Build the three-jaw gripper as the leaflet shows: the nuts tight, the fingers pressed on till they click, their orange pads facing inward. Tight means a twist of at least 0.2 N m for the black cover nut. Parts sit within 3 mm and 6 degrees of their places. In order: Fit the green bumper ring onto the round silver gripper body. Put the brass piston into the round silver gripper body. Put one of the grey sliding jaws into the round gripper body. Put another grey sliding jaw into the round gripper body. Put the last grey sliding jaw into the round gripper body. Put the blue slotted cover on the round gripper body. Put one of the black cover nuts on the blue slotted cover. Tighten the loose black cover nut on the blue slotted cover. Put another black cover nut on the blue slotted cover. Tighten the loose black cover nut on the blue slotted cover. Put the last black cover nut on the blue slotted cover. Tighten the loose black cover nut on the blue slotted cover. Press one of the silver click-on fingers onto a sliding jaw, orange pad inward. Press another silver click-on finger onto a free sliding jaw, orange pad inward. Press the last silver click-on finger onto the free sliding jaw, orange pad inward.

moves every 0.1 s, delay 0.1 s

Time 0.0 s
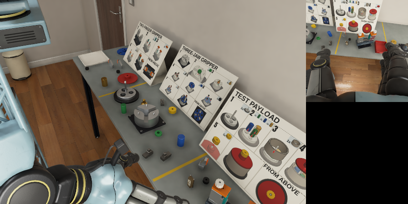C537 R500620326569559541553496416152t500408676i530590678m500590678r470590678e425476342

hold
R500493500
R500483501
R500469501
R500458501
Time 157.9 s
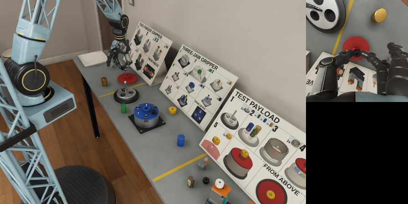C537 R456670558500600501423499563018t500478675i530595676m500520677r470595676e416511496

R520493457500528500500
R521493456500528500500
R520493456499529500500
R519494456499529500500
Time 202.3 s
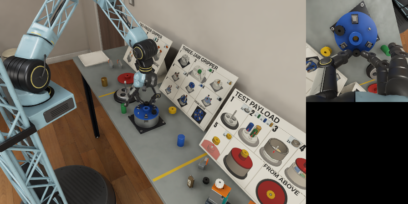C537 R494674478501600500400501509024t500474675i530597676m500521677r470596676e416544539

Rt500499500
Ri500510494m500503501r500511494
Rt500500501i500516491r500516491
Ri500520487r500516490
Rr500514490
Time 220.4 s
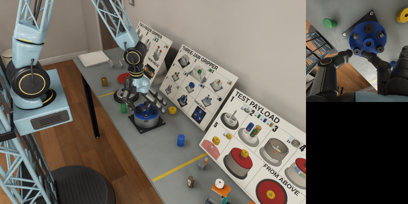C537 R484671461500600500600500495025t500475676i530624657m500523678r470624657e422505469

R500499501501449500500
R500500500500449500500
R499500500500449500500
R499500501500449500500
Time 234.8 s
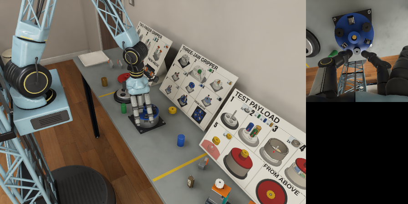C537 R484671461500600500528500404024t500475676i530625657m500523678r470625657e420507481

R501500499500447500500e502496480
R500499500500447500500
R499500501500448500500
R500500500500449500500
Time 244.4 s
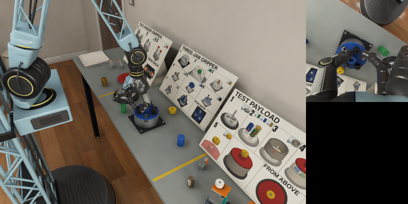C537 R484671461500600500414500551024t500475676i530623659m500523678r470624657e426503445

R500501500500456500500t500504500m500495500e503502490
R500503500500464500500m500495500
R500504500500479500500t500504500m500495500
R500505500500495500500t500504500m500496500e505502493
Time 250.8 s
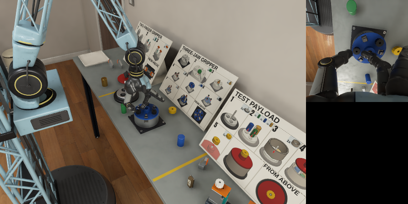C537 R484671461500600500577500563024t500475676i530625657m500523678r470623659e423504460

R500500500501450500500
R500500500501450500500
R500500500500449500500
R499500500500449500500e501500490
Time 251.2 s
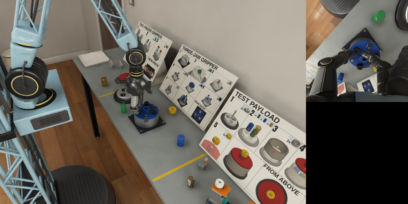C537 R484671461500600501524499597024t500475676i530625657m500523678r470623659e424503454

R499500500500449500500
R500500500500449500500
R500500500500450499500
R500500500500450499500
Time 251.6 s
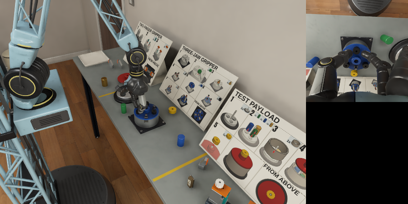C537 R484671461500600500444500583024t500475676i530625657m500523678r470623659e425503449

R500500500500449500500
R500500500500449500500r500502498
R500501500500453500500t500503500m500496500
R499502500500460499500t500504500m500495500
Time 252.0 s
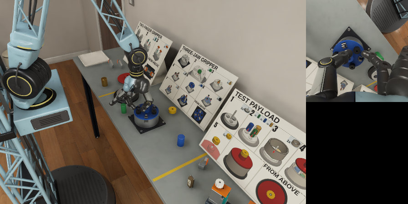C537 R484671461500600500403500524024t500475676i530625657m500523678r470622659e426504443

R500504500500473500500t500504500m500495500
R500505500500488500500t500504500m500495500
R500504500500507500500t500504500e505502497
R500502500500524500500t500501500m500497499
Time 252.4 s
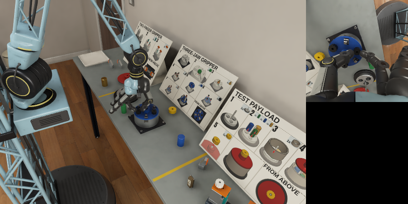C537 R484673461500600500400500492014t500480676i530625657m500517678r470622660e428505439

R500502500500538500500t500503498i500498502m500493497r500501499
R500502501500547500500i500496503r500499501
R500502500500553500500t500503499i500495504m500494498r500498501
R500502500500554500500m500496499r500498501
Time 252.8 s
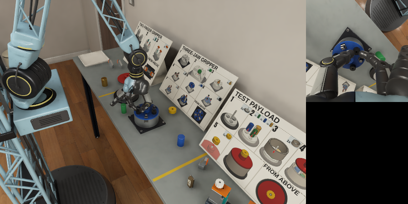C537 R484673461500600500411500546011t500480675i530621660m500515676r470620661e428504442

R501502499500554500500i500494505m500496499r500499501
R500502500500554500500i500494505r500495504
R500502499500554501500
R500502499500554501500i500499501r500498501
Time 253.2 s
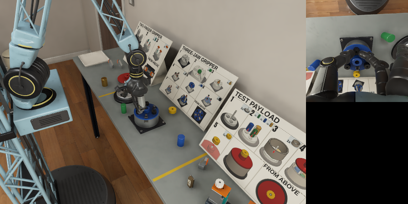C537 R484673461501600500468500595010t500481675i530615665m500515676r470617664e427504448

R500502500500554500500r500499501
R499502500500554500500
R499502500500554500500i500502498r500498501
R499502500501554501500i500503498m500495499r500501499
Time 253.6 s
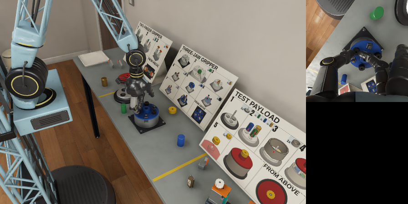C537 R485673461501600500542500591010t500481675i530615665m500514676r470615665e426504455

R499502500501554501500i500501499r500501499
R499502499500554500500i500499501m500496499r500499500e499502520
R499502500500554500500
R499502500500554501500t500503499m500494498r500498501
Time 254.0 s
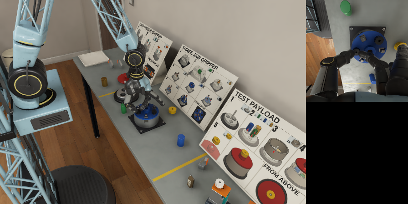C537 R485673461501600501593499537009t500482675i530617664m500514676r470614666e425504461

R499503498500554501500t500504499i500500499m500493498r500498502
R499503498500554501500t500504499i500500499m500492498r500497503
R498503499500552500500t500504499i500499501m500492498r500495503
R498503500500546500500t500504499i500492505m500491497
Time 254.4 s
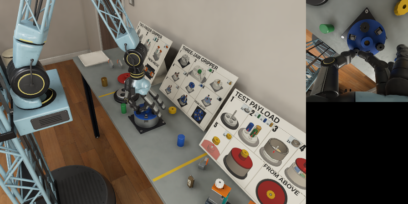C537 R485672461501600501593500463005t500484674i530615664m500513676r470611668e424505468

R498503500500537501500i500492505m500490496r500497502
R498503500500521501500t500503499i500495503m500489496r500496503
Rt500504499i500494504m500487495r500494503
Rt500505498i500492504m500486494r500495502
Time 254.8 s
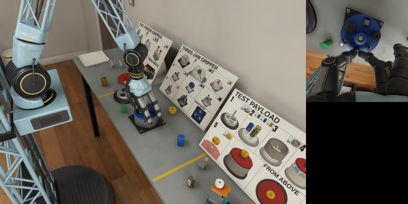C537 R485672461501600501570500429003t500486674i530608669m500513676r470607670e423506473

Ri500493504m500485494r500496502
Ri500497501m500486494r500498501
Rt500499500i500508496m500493497r500506497
Rt500491501i500516490m500505500r500518489
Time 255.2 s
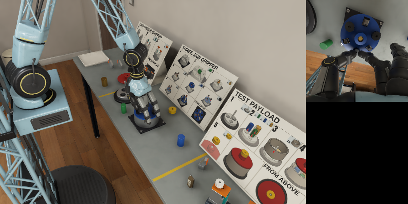C537 R485672461501600501570500429003t500486673i530601673m500513676r470601673e423506473

Rt500487503i500516489m500512502r500519487
R498503501t500485503i500515489m500513502r500514489
Rt500487503i500510492m500512503
Rt500494501m500505501r500503497
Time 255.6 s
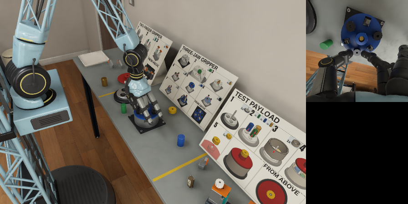C537 R484673461500600501570500428025t500475676i530622660m500524678r470617663e423506473

R500499499t500499500m500501500
Ri500503497m500498500
Rt500502500r500506495
Rm500499500r500506495
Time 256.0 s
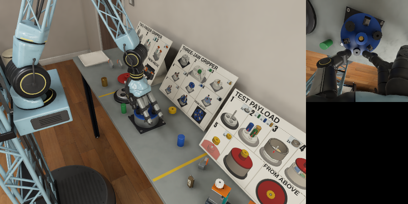C537 R484673461500600501570500428031t500471676i530622659m500526678r470615665e423506473

Rt500501500
Rr500505496
R500502500r500505496
R500505500r500505496
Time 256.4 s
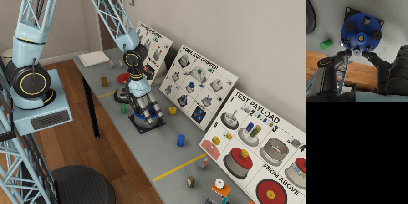C537 R485673461500600501570500428029t500473676i530622659m500525678r470619662e423506473

R500507500r500504496
R500505500
R499502500r500503497
Rr500503497
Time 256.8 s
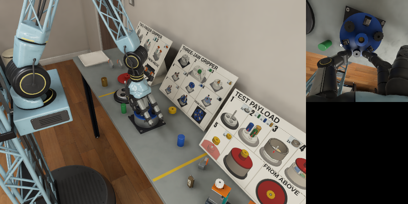C537 R485675461500600501570500428029t500473676i530622659m500525678r470621660e425507474

Rt500503500i500503497m500497500
Rt500506500m500494500
hold
Rt500506500i500503497m500494500
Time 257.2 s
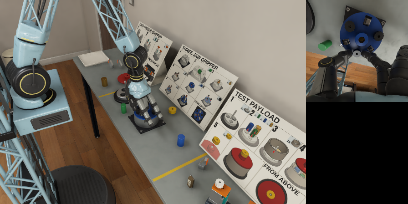C537 R484675461500600501570500428023t500476676i530622660m500522679r470620661e425507474

Rt500508497i500502498m500487495r500503497
Rt500519492i500499501m500471486r500500499
Rt500529485i500496503m500457474r500497503
Rt500530485i500493505m500456474r500494504
Rt500530485i500492506m500455474r500494504
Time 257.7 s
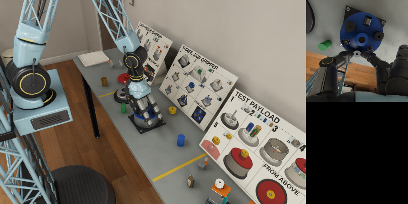C537 R484675461500600501570500428018t500478676i530618663m500519678r470616664e425507474

Ri500492506r500493505
Ri500492505r500492505
Ri500493504r500492505
Ri500495503
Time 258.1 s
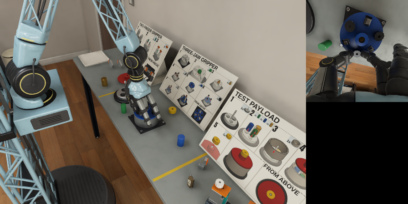C537 R484675461500600501570500428017t500478675i530607670m500519678r470607670e425507474

Ri500493504r500494503
hold
R501499500
Ri500497501r500496502
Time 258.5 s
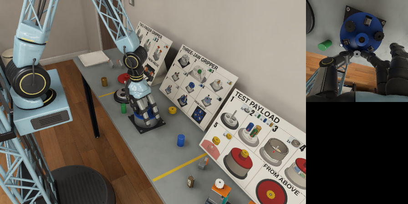C537 R484675461500600501570500428017t500478676i530600674m500519678r470600674e425507474

hold
Ri500498501r500496502
Ri500497501
R501498500500501500500
R501498499500509500500
R501499499500520500500
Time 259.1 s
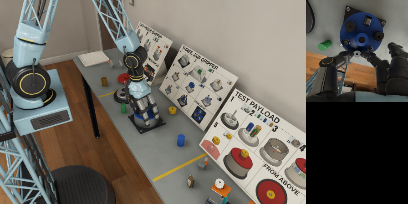C537 R484675461500600500569500428017t500478676i530595676m500519678r470596676e425507474

R501499500500519500500
R501498500500510500500
hold
hold
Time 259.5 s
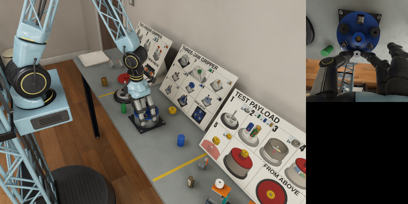C537 R484675461500600500553500415018t500478676i530595676m500519678r470596676e425508477

R501499499500507500500
R501499499500513500500e498502509
R501498499500511500500
hold
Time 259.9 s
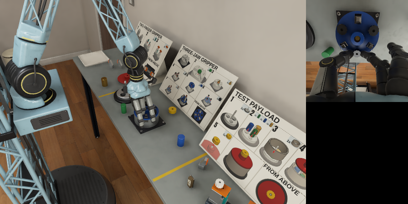C537 R484675461500600500546500411017t500478676i530595676m500519678r470596676e425508478

hold
hold
R502499500500507500500
R502499500500513500500
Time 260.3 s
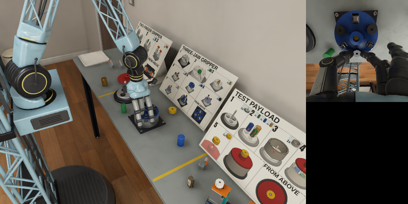C537 R484675461500600500542500409017t500478676i530595676m500519678r470596676e424509479

R502499500500510500500
hold
hold
R502499500500508500500
